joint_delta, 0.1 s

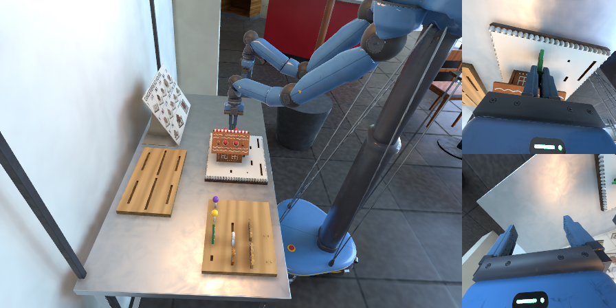R joints 4 28 88 0 -115 -4, 584 -255 239, 0 0 -100, 0 100 0, 94. L joints -26 35 49 -10 -94 135, 558 24 105, -8 23 -97, -95 -33 0, 11. Torso joints 840. Base. Camera 243 1095 872, 21 -73 -65, -94 -33 7

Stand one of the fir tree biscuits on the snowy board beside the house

L500500492500508501489 B500500500
